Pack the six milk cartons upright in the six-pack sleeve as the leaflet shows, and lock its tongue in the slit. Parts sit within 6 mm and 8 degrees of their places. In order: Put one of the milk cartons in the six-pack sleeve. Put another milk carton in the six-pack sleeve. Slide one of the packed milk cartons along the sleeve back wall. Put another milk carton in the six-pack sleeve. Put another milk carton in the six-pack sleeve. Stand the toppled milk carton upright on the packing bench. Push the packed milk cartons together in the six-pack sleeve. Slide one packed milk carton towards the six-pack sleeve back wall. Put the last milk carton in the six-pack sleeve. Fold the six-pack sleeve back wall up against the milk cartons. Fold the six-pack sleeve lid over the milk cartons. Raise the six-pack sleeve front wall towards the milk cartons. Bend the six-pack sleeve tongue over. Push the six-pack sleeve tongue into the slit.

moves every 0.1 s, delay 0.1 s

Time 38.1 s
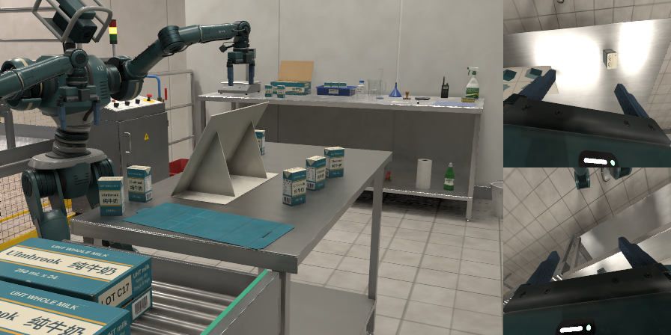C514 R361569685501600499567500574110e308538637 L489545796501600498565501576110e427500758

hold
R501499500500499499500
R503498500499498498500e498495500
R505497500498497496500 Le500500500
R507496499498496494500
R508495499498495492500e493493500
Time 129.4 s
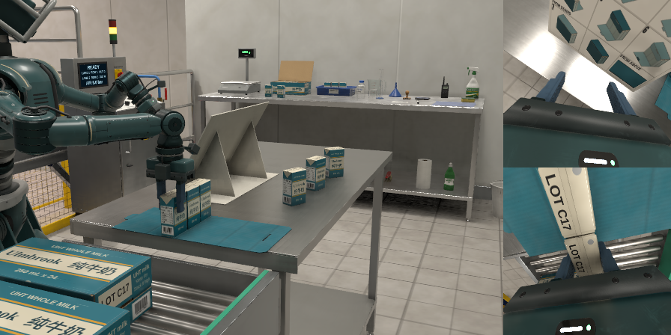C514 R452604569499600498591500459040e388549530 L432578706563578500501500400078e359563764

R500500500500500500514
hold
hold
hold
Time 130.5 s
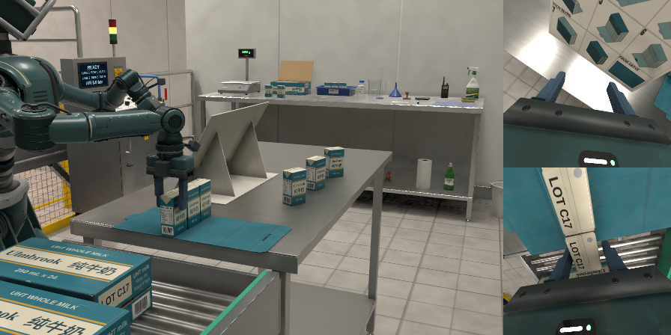C514 R452600569499600498591500459054e388544530 L433574706563578500501500400078e359557764

R500478500e500478500 L500478500e500479500
R500485500e500482500 L500484500e499483500
R500493500
hold
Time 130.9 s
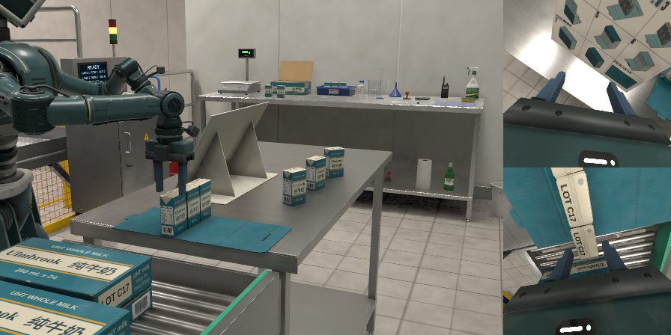C514 R452592569499600498591500459054e388536530 L432566706563578500501500400078e359550764

hold
hold
hold
R499495499
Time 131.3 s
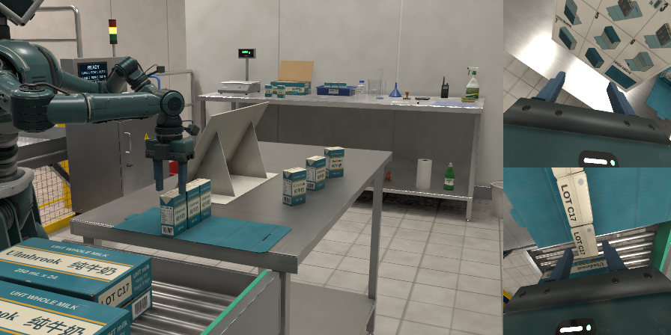C514 R452592569499600498591500459054e388537530 L432566706563578500501500400078e359551764

R499491497
R498487496
R497485495
R497485494500501500500
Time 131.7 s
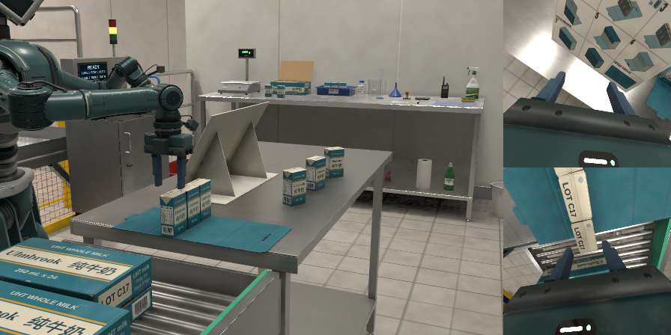C514 R452587567499600498591500459054e387535529 L432566706563578500501500400078e359551764

R496486492500503500504
R495487490500505500500
R495489489500507499500
R494492488499509499500
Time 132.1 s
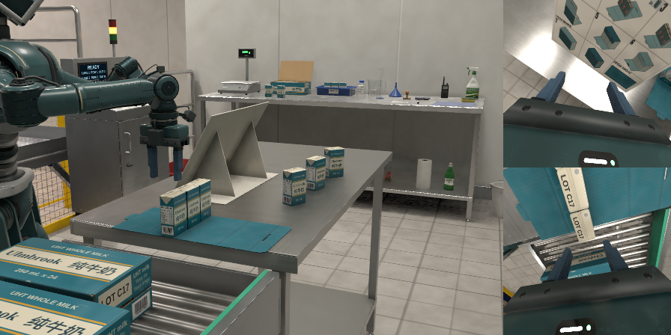C514 R450582564499600498589500455058e385533527 L432566706563578500501500400078e359551764

R493496485499511499500
R492498484500513499500
R491499482500515499500
R491498481500516499505
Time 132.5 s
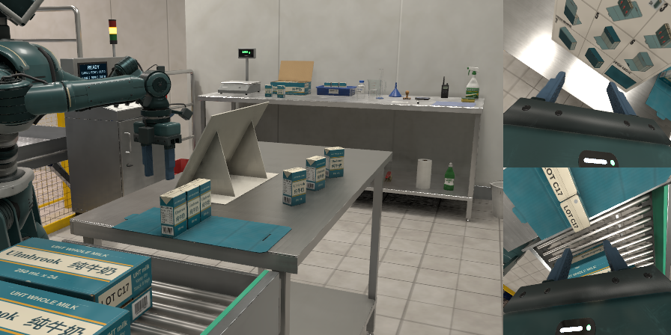C514 R447580557501600498578498438058e378532523 L432566706563578500501500400078e359551764

R490498480499516499503
R489499479499517499500
R489499478500518498500
R489499477500518498500
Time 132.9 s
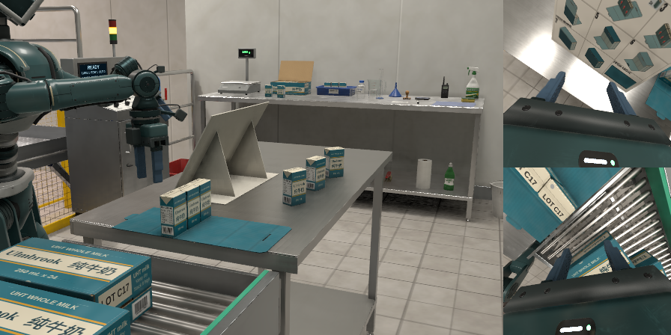C514 R443579548502600497560496420061e371530519 L432566706563578500501500400078e359551764

R489499477499518499504
R489499478499518499500
R489499478499519498503
R489498478500519498500
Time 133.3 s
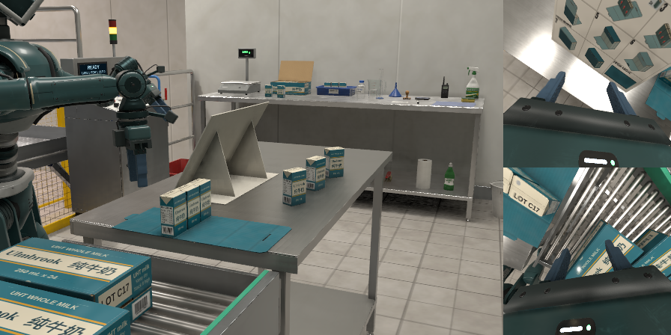C514 R438579538504600495536494407066e364528515 L433566706563578500501500400078e359551764

R489498478500518499500
R489498478499518499500
R489498478499518498504
R489498477499518498500
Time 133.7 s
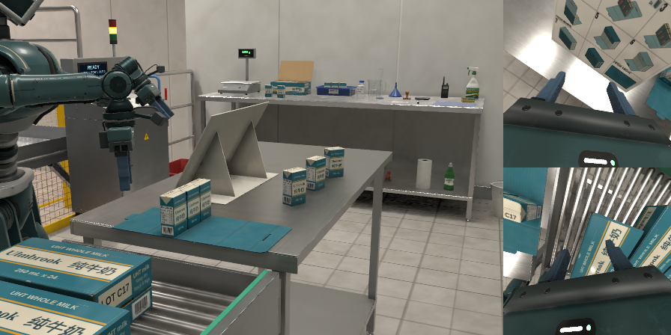C514 R434578528504600493510493401070e357526513 L433566706563578500501500400078e359551764

R489498477500518499500
R489499477500518499500
R489499479499517498500
R493500487499511499500
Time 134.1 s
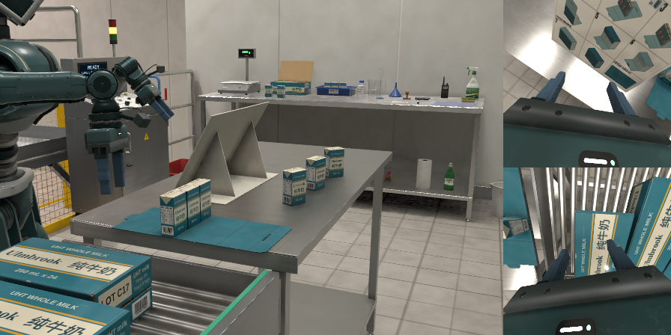C514 R429577518505600492483492402070e351524512 L433566706563578500501500400078e359551764

R497500496500504500505
hold
hold
R500500500500500500497
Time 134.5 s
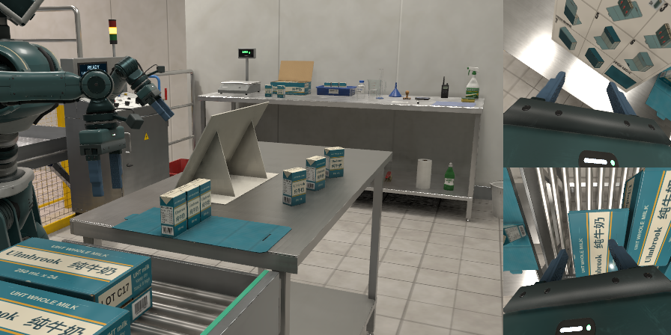C514 R429577517504600491480492402075e350524512 L433566706563578500501500400078e359551764

hold
hold
R496499491499507499500
R491499481499515499503
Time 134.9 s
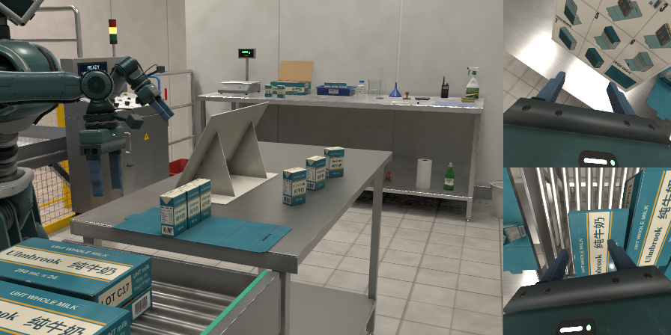C514 R428577516505599491476492403072e349523512 L433566706563578500501500400078e359551764

R488499476500518499500
R489499477500518498500
R489498478499518498500
R489498478499518499504
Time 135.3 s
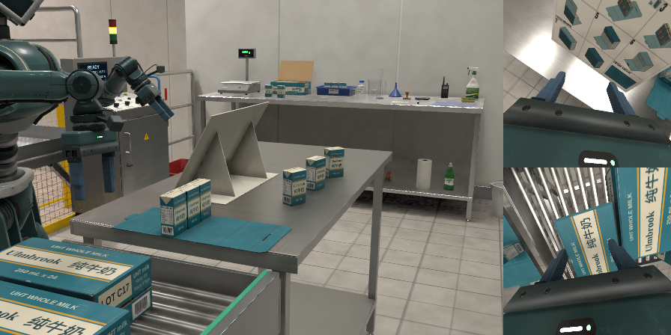C514 R423577506504599489451493413075e344521511 L432566706563578500501500400078e359551764

R489498478499518499500
R488499478500519498500
R488499478500519498500e491500500
R488499478499518498503
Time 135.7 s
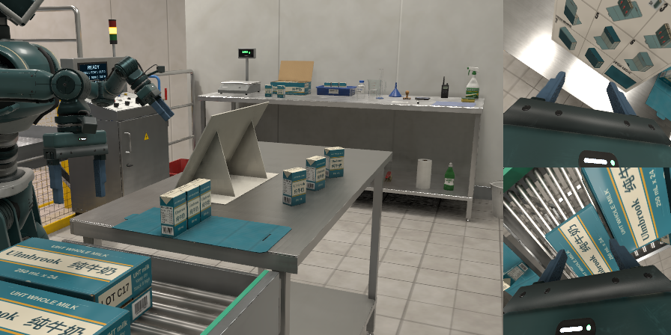C514 R419576497503599488432494427079e342520511 L432566706563578500501500400078e359551764

R489499477499518499500
R489498477499518499500
R489499478499518499500
R488499478499518498504
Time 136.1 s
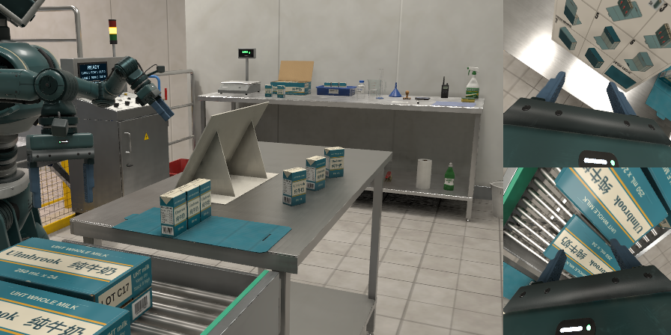C514 R414575486502599486413494451082e338520511 L432566706563578500501500400078e360551764

R489498478499518498500
R489498479500517499500
R490499481500516499500
R490499482499515499503
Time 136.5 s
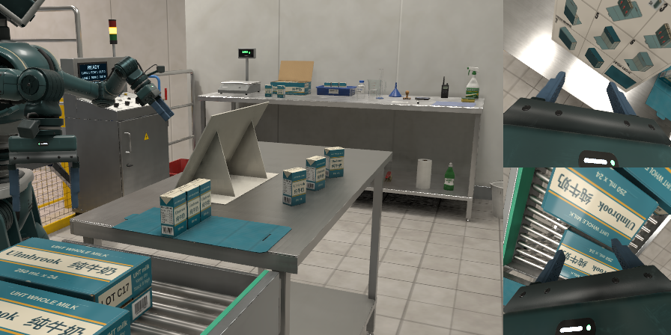C514 R409575477500599485403496475086e337519511 L432566706563578500501500400078e360551764

R491499483499514499500
R492499484499513499500
R493500486499511499500e500504499
R493499487500510499500
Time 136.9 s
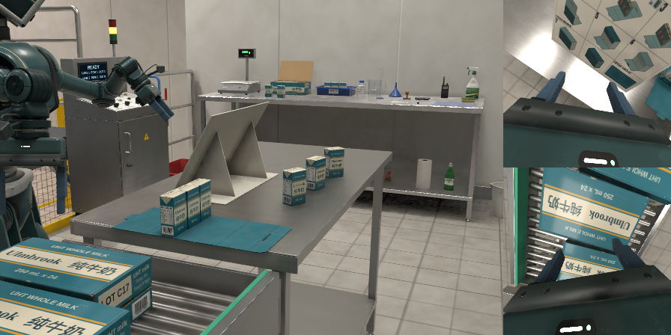C514 R405575470499599484400498494089e337519511 L433566706563578500501500400078e359551764

R495499489500509499500
R495500490499509499505
R496499492499508499500
R495499492500506500500
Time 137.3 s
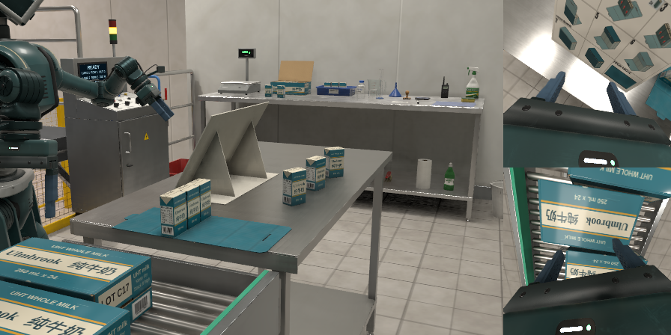C514 R403574467498599484400499506094e338520511 L432566706563578501501500400078e359550764

R497500494500505500497
R498500495500504500500
hold
hold
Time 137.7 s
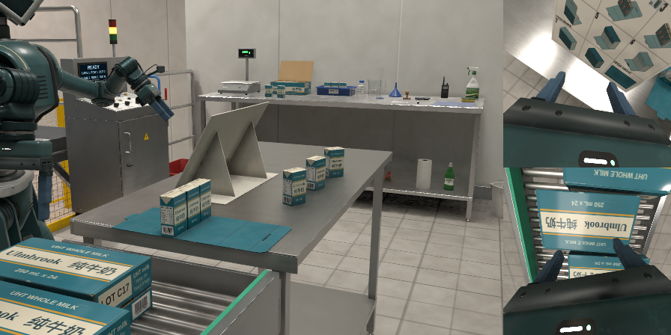C514 R402574464497599484401499513091e338520511 L432566706563578500501500400078e359550764

hold
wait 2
B501501504
B505505515
B509511531
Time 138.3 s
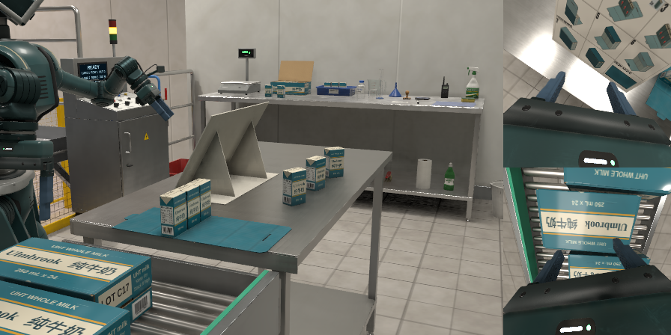C514 R403574465498599484401499512091e339520511 L432566707563578501501500400078e359550764

B514517546
B517522559
B520525567
B520526571
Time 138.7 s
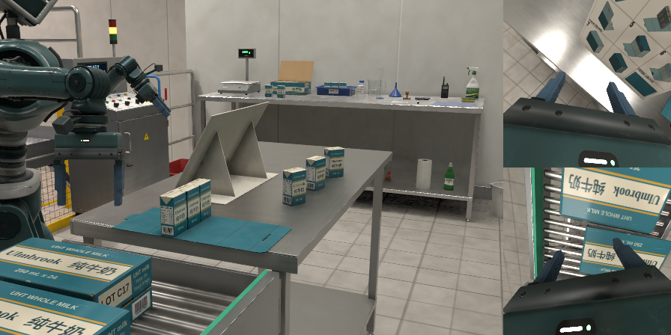C514 R438574493500599484400499495091e367520528 L425566736562578512518500402078e343550780

B520526571
B518524566
B516521557
B513516545
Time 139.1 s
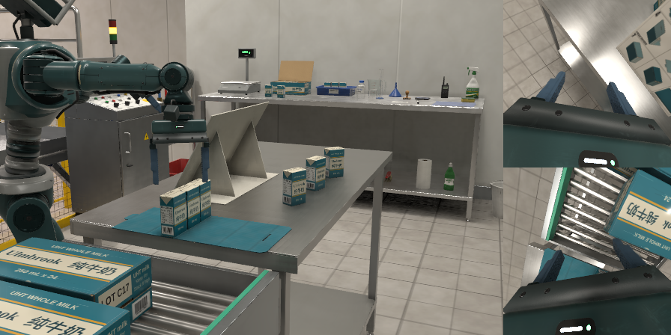C514 R471574531503599484403499475091e394520551 L410566768558578523537500407078e321550794

B509510530
B504505514
B504502510
B511503520
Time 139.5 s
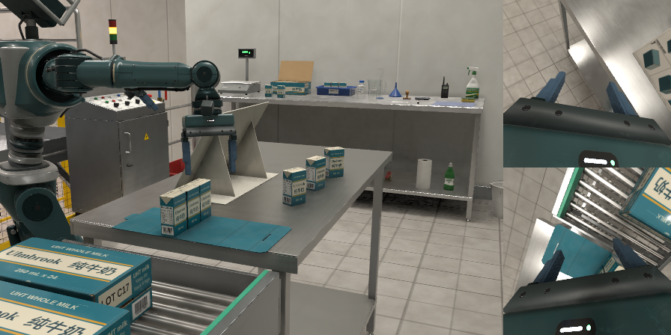C514 R479574543504599484405499470091e401520559 L405566776557578526542500409078e315550797

B520505538
B528508553
B533511564
B535512569
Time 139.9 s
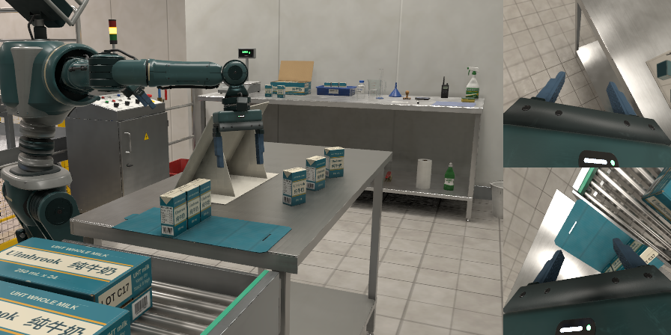C514 R503574576506599486410499456091e424520580 L396566795552578535555500417078e303550803

B536512570
B534511566
B530510558
B523508546
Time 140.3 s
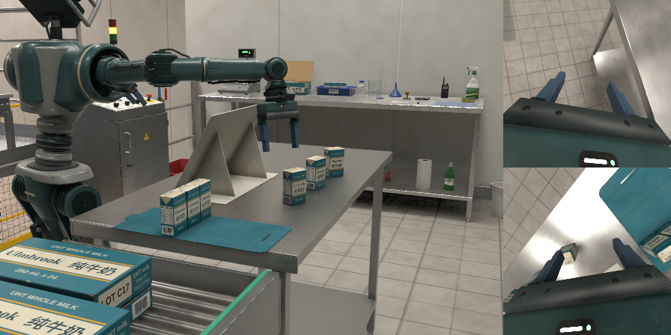C514 R525574619509599487419499441091e443520606 L381566817545578543569500428078e290550808

B515505531
B506502514
hold
hold
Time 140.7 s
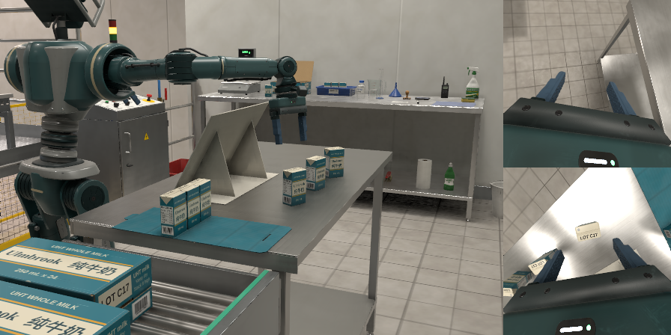C514 R531574639510599487424499435091e454520624 L373566825542578546574500433078e281550809

hold
hold
hold
hold
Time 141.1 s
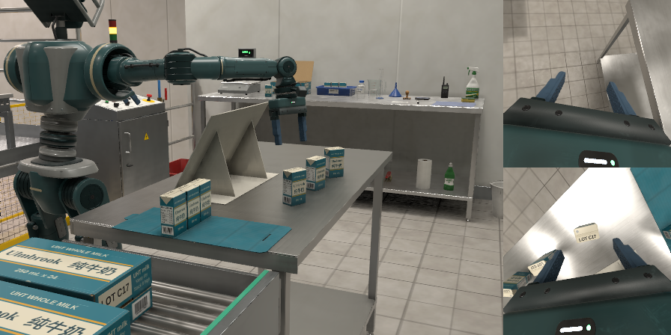C514 R531574638510599487424499435091e453520623 L373566824542578546574500433078e281550809

hold
R501507499
R502515498
R503524497
R504530496500500500503
